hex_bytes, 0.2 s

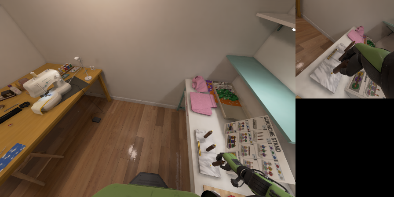R 452 722 114, 0 100 3, 8 -3 100, 18, tips 15 28 125, 24 62 126, 6 61 125, -10 41 60. Base. Head 5 48. Camera 1635, 0 74 67, 100 0 0

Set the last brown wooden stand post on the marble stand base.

7FC7F2903800800800F788008008007FB8127FF80080D8088017F980C800800800800800
